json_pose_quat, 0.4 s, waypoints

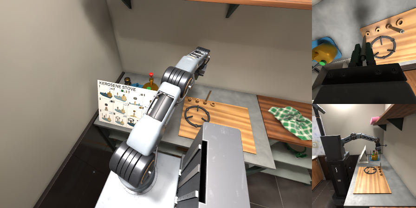R -115 -643 248, -3 -22 -98, -99 14 0, 12. Base. Head -75 52. Camera -42 94 836, 16 -59 -79, -97 -26 0
{"arm": {"position": [-0.115, -0.643, 0.248], "rotation": [0.083, 0.651, -0.751, 0.074], "gripper": 0.012}, "base": [0.000, 0.000, 0.000], "head": [-1.308, 0.909]}

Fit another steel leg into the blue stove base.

{"arm": {"position": [-0.114, -0.643, 0.248], "rotation": [0.084, 0.651, -0.751, 0.073], "gripper": 0.008}, "base": [0.023, 0.000, 0.018], "head": [-1.306, 0.909]}
